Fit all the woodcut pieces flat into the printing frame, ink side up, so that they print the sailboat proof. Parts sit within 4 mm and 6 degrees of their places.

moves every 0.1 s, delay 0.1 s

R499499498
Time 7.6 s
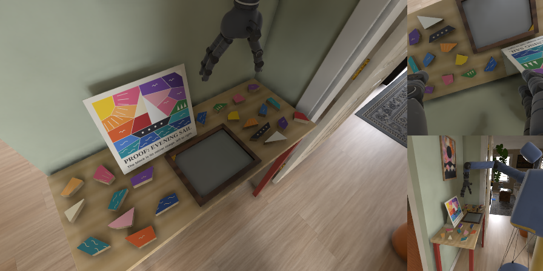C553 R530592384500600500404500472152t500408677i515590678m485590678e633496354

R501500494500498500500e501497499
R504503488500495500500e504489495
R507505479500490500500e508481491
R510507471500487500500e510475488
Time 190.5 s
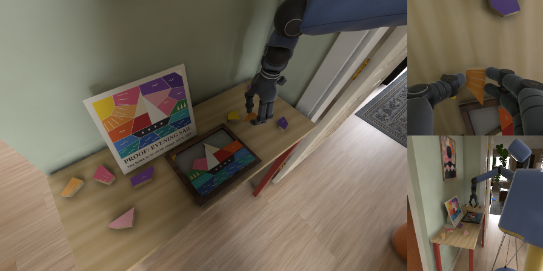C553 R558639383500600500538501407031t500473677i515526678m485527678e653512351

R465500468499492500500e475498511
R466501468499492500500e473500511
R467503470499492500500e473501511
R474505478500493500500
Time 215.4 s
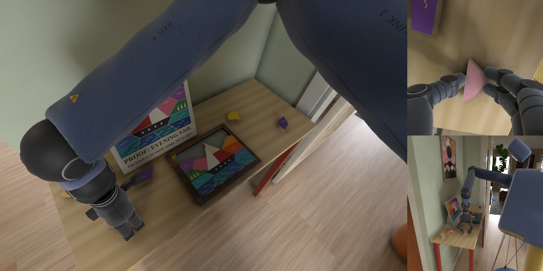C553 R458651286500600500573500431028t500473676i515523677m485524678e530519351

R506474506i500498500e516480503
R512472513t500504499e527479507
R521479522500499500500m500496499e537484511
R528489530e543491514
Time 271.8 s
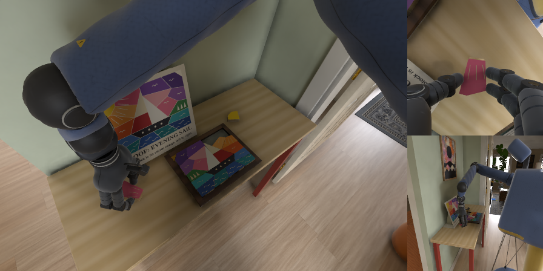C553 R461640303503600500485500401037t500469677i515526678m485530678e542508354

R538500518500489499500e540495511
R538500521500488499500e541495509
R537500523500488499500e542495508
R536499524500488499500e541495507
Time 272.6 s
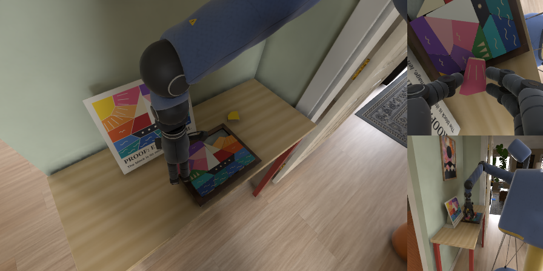C553 R494640324503600501522500402037t500469677i515526678m485530678e579504361

R530499529501484499500
R529498530501483499500
R527497530501482499500
R525498530501482500500
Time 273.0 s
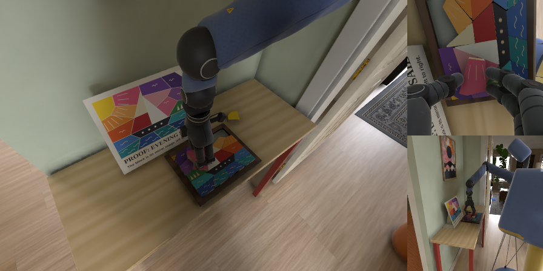C553 R508640338503600501545500411037t500469677i515526678m485530678e597503362

R521499530500482500500e529497496
R518500530500482499500
R511502527501484499500
R504504526501488500500
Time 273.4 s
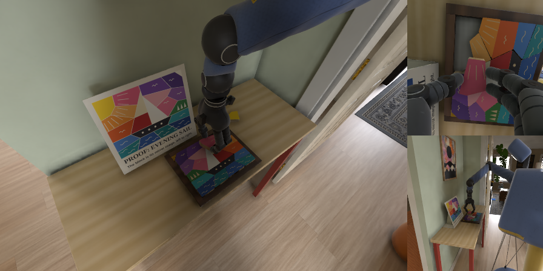C553 R518640351503600502568499427037t500469677i515526678m485530678e609501360

R499506520501493500500
R498507509
R499506501
hold
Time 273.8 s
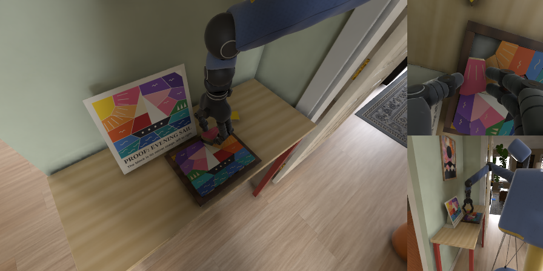C553 R519643360503600503577499436037t500469676i515526678m485530678e610503361

hold
R499498498
hold
hold
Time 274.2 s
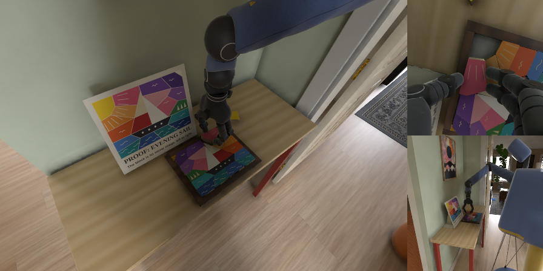C553 R519644360503600503577500436037t500469676i515526678m485530678e610504361

hold
R498499499
hold
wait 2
R500499499501499500500
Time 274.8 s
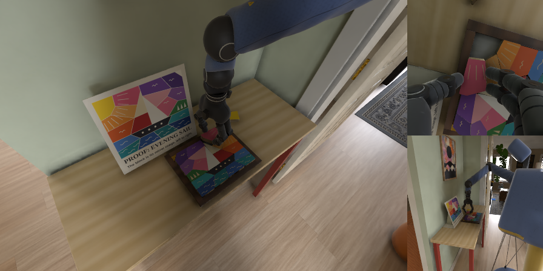C553 R518644360503600503577500436037t500469676i515526678m485530678e610504361

R499501500501498500500
R499503500t500505499m500496499
R499504499
R500504499
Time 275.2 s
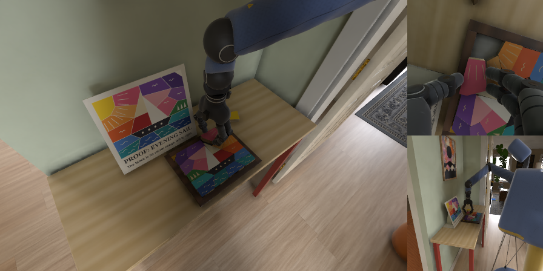C553 R518645361503600504578500437037t500469677i515526678m485530678e609505361

R500502499
R500500498
R499499498
hold
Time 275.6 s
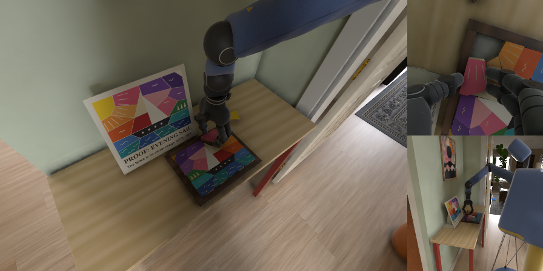C553 R519646360503600504578500437037t500469677i515526678m485530678e609506362

hold
R499499498
R499499497
R498499496501500500500e497498500
R498499496e497498500
R499498496e499501500
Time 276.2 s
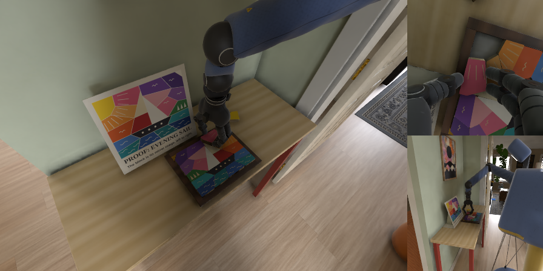C553 R518646360503600504578501437037t500469677i515526678m485530678e609505362

hold
R499499498
hold
hold
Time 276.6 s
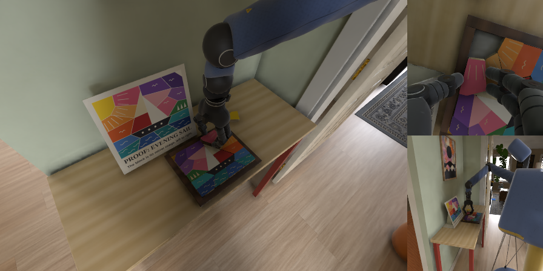C553 R518646359503600505578501437037t500469677i515526678m485530678e608505362

Rt500504499i500498499m500497500
Rt500501500i500499500m500499500
Rt500499500i500501500m500501500
Rt500498500i500502500m500502500
Rt500497500i500504500m500504500
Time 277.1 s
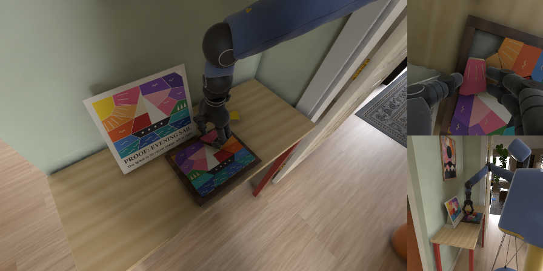C553 R518646359503600505578501437039t500467677i515527678m485530678e608505362

Rt500496500i500505500m500505500
Ri500507500m500506500
Rm500505500
Rm500504500
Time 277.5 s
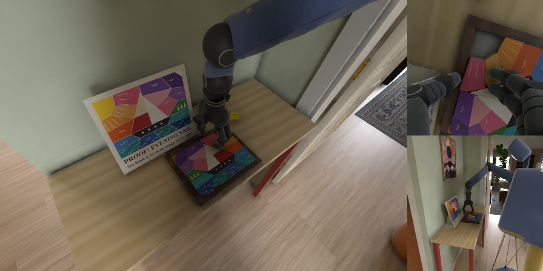C553 R518646359503600505578501437048t500463677i515533678m485535678e608505362

Rm500503500
hold
hold
R500489499t500496500i500504500m500506501
R501479500500501500500
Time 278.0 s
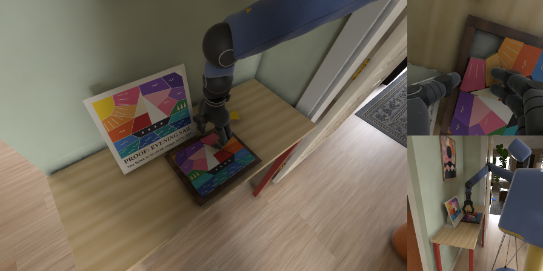C553 R518646359503600505578501437051t500463677i515535678m485538678e608505362

R507475506500506500500m500501500
R514477512500511500500m500498500
R519485519499515500500
R521495523499517500500m500498500e524503496
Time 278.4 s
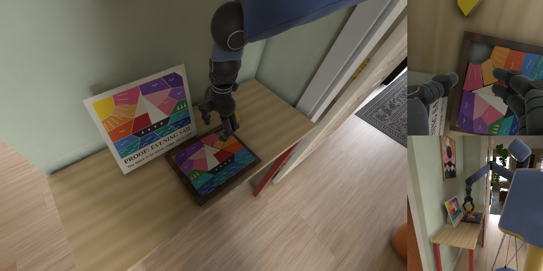C553 R523636363503600504570501428058t500460677i515539678m485541678e615500359

R521500525499517500500e522506497
R520499524499517501500e521508497
R519498525499518501500
R518497526500518501500
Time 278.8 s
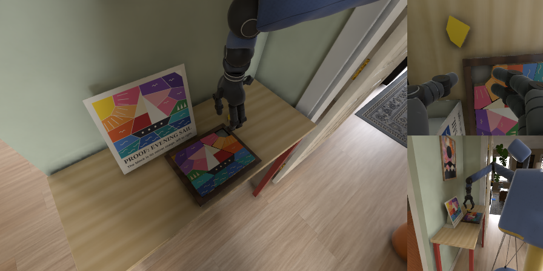C553 R532636375502600501548500412057t500459677i515539678m485539678e625502358

R517498527500518500500
R517500528500517500500
R516505528500517501500
R514511525501515501500e509513501
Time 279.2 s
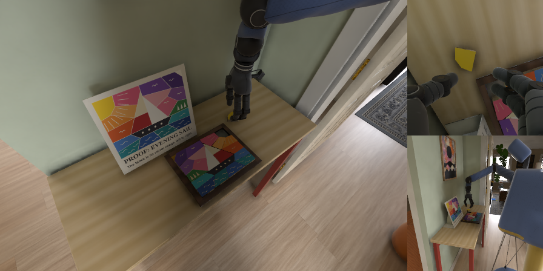C553 R540636388501600500523499403057t500459677i515539678m485539678e632505357

R509516515501509500500e503512503
R502517505e499513504
R499511499e499509503
R499503498501500500500
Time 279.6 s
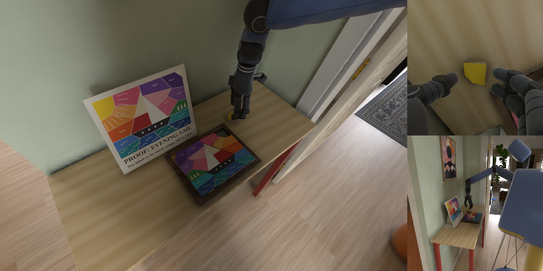C553 R543644394501600499512499401057t500459677i515539678m485539678e634510358

hold
hold
R499501498
R499504498
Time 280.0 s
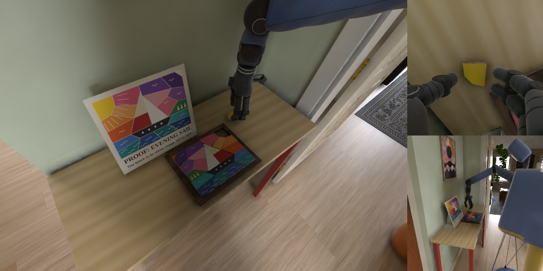C553 R543644393500600500511500401057t500459677i515539678m485539678e634511358

R499507499
R499509499
R500510498
R500509498
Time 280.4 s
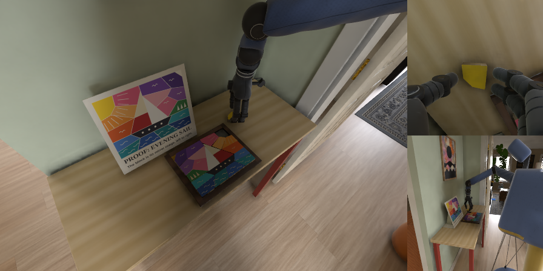C553 R543648393500600500511500401057t500459677i515539678m485539678e633513359

R500507499
R500505499
hold
hold
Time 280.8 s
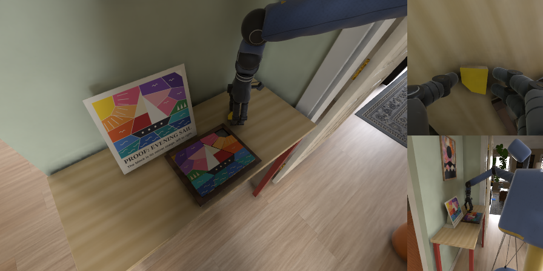C553 R543652393500600500511500401057t500459677i515539678m485539678e633515359

hold
Rt500505500i500495500m500494500
hold
Rt500506500i500495500m500494500
Rt500506500i500495500m500494500
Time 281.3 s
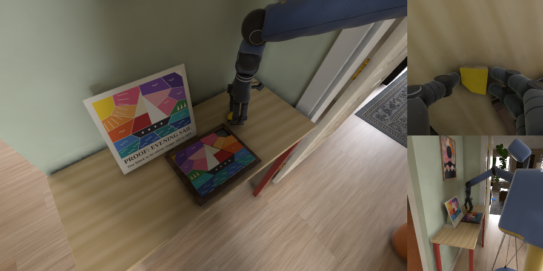C553 R543652393500600500511500401049t500464677i515535678m485535678e633515359

Rt500506500i500495500m500494500
Rt500506500i500495500m500494500
Rt500502499i500499500m500498499
Rt500505498i500497499m500496498
Rt500507498i500496499m500495498
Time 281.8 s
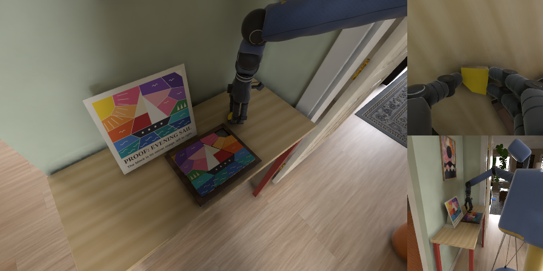C553 R543651393500600500511500401041t500468677i515531678m485531679e633515359

hold
hold
Ri500495499m500494499
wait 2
R499489499
R499480499500499501500
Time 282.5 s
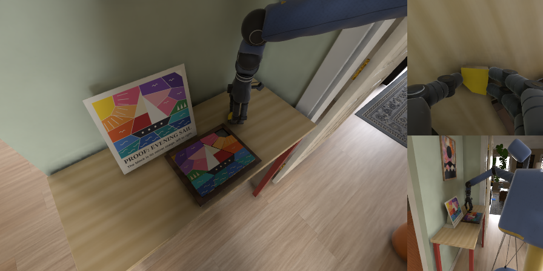C553 R543651393500600500511500401040t500468677i515531678m485530678e633515359

R498474497500494501500e503485495
R497474495500490500500
R495480493500486499500
R495489492500483499500
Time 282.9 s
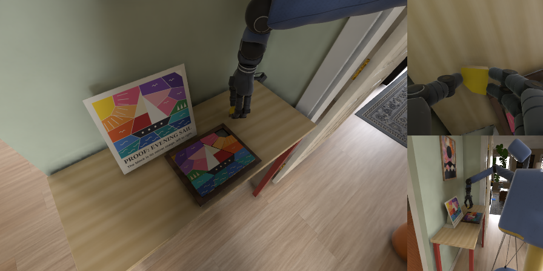C553 R542641392500600500522501402040t500468677i515531678m485530678e635509357

R496494492500483500500
R496496492500483500500
R496497492500483500500
R496498492500483500500e495495500
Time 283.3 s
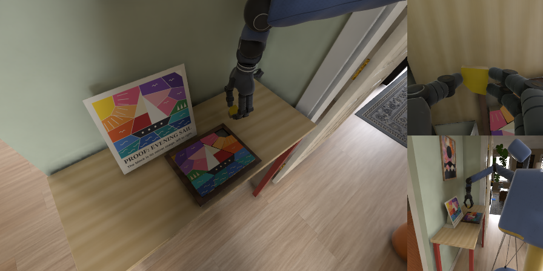C553 R540639389500600500550500414040t500468677i515531678m485530678e633505356

R496499492500483500500
R495499491500482500500
R496499491500483500500
R496498492500483500500
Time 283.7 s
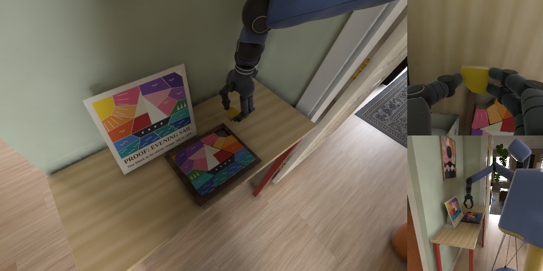C553 R539639386500600500569500428040t500468677i515531678m485530678e632503356

R496498492500482499500
R495498491500483499500e498504502
R495498491500483500500e504512503
R496499492500483500500e503510502
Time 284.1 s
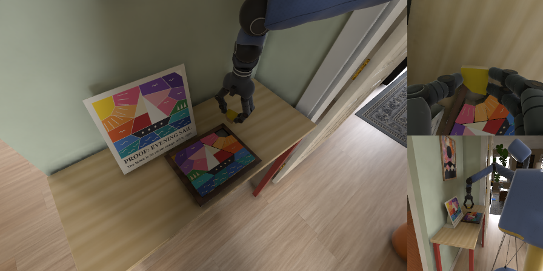C553 R537639382500600500586500449040t500468677i515531678m485530678e630502356

R496499493500483500500e498502501
R496498492500483500500
R495497492500483500500
R496498492500483500500
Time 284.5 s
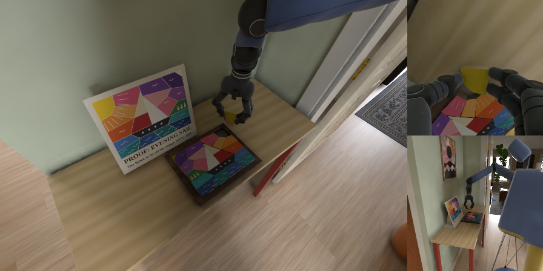C553 R536639380500600500596500473040t500468677i515531678m485530678e630503357

R496498492500483500500
R495498492500483500500
R495498492500483500500
R495499492500483500500e495495500
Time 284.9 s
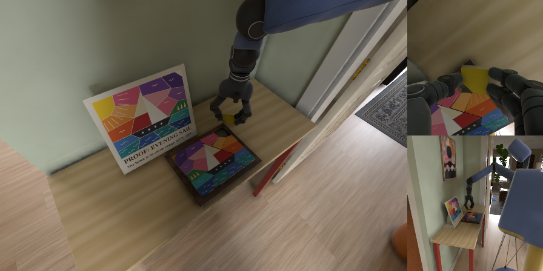C553 R534639376500600500600500500040t500468677i515531678m485530678e628502357

R496499492500483500500
R496498492500483500500
R496499492500482500500
R496499493500482500500
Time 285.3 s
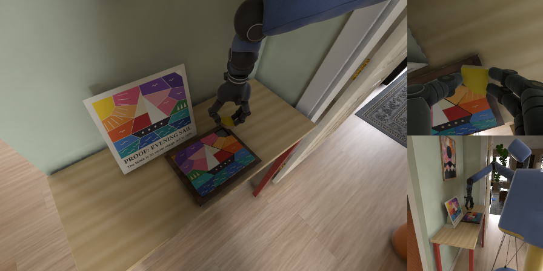C553 R533639373500600500596500526040t500468677i515531678m485530678e626499356

R496500493500483500500
R495500492500483500500
R495502492500483500500e500508503
R496504493500485500500e505517505
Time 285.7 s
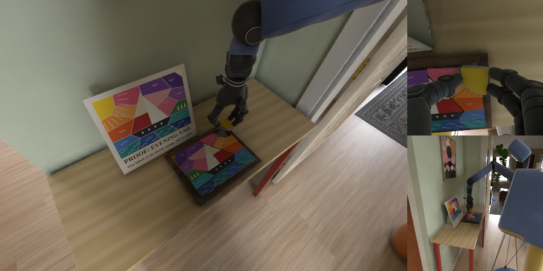C553 R531639371500600501586500551040t500468677i515531678m485530678e624498357

R497508495500490500500e503517505
R498509497500494500500e500511504
R498505498
R498500498501499500500
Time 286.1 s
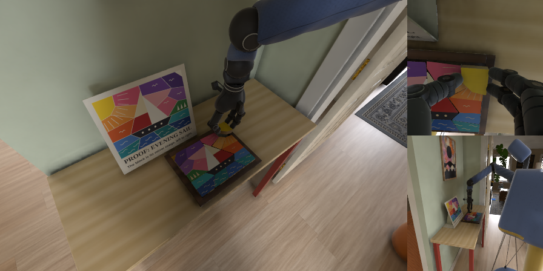C553 R530643369500600500578500563040t500468677i515531678m485530678e624503358

hold
hold
R499500499
R499502499500500501500t500506498m500496499
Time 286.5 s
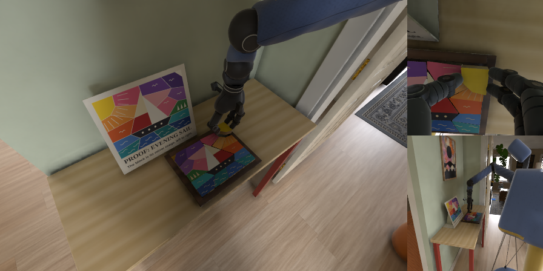C553 R530643369500600501577500563040t500468677i515531678m485530678e624504358

R499504499t500505499i500496499
R500505499
R500504499
R500503499
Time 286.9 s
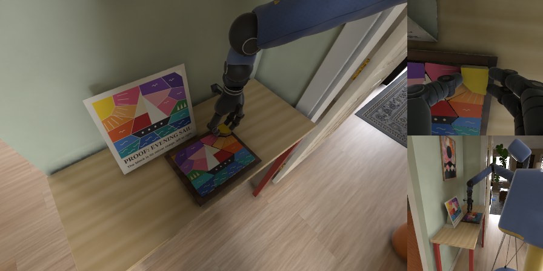C553 R530646369499600501577500563040t500468677i515531678m485531678e624505359

hold
Rt500505499i500497499
hold
Rm500497500
hold
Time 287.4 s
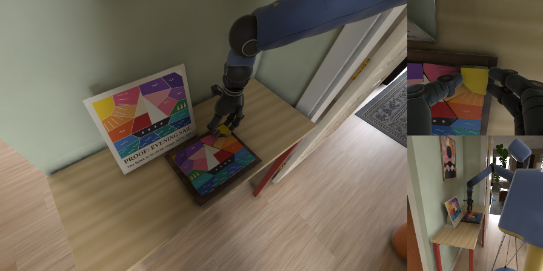C553 R530646369499600501577500563040t500468677i515531678m485531678e624506359

R499499498
R499499497
R499499497
R499499497
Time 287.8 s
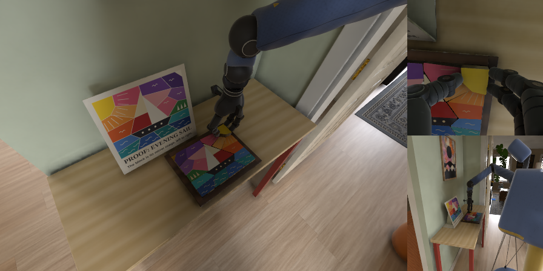C553 R530646369499600501577500563041t500468677i515531678m485531679e624506359

R499498498499500499500
R499498498
hold
hold
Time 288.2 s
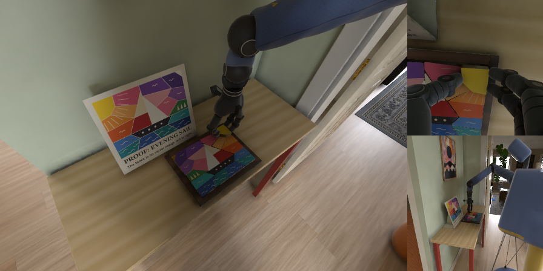C553 R530646368500600500577500563041t500468677i515531678m485531679e624506359

R499498499t500503499i500497499m500497499
Rt500501500i500499500m500499500
R499498499t500499500i500501500m500501500
Rt500498500i500502500m500503500
R500498499t500497500i500504500m500504500
Rt500496500i500505500m500505500
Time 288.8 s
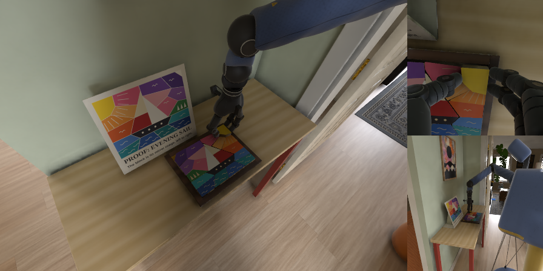C553 R530646368500600500577500563044t500466677i515533678m485532679e623506359

Rt500496500i500503500
hold
R499498499t500506500i500495500m500494499
R499492498t500513500i500488500m500486499
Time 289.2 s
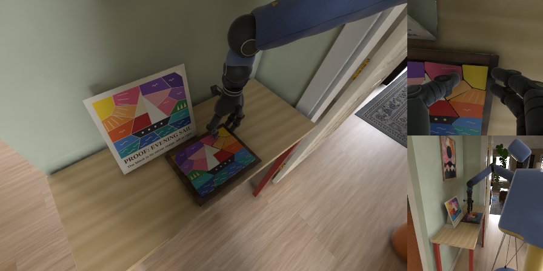C553 R530646368500600500577500563052t500462677i515536678m485537679e624506359

R499485496t500513500i500488500
R496483489t500513500i500488500m500487500
R493485480t500506500i500488500m500489500
R490489473t500506500i500495500m500495500
